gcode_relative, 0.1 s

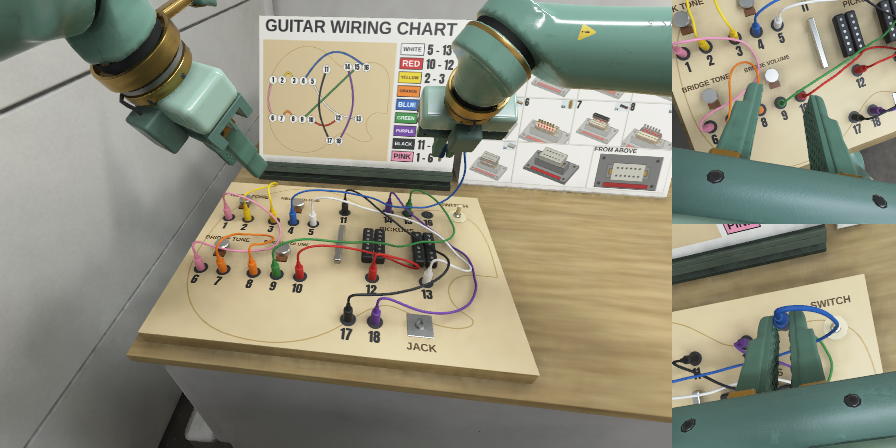R 652 -167 161, 58 -5 -82, -9 -100 0, 10. L 518 107 219, 41 -30 -86, -59 -80 0, 33. Base. Head 0 41. Camera 191 0 407, 75 0 -66, 0 -100 0

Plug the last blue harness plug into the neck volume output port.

T1 G91 G1 X-4.5 Y0.4 Z-7.8 A-0.1 B-0.1 C0.5 S0.0
